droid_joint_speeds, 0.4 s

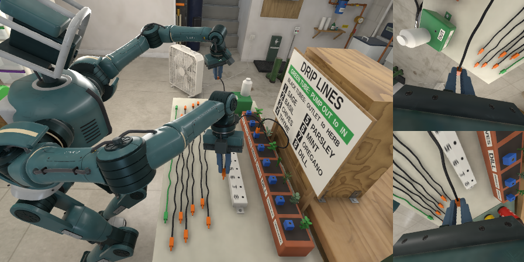R joints 113 21 -107 77 -82 96 -20, 546 -149 933, 12 -27 -96, 94 -28 20, 11. L joints 121 42 -112 70 -87 97 -47, 565 374 992, 13 27 -95, -92 -32 -21, 11. Torso joints 250. Base. Camera 429 -582 1435, 4 77 -64, 100 -1 6

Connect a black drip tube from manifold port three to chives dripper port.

[0.12, 0.15, 0.22, -0.07, 0.05, -0.20, 0.31, 1.00, -0.11, -0.47, 0.26, -0.75, 0.20, -0.18, 0.26, 1.00, 0.000, 0.000, 0.000, 0.000]
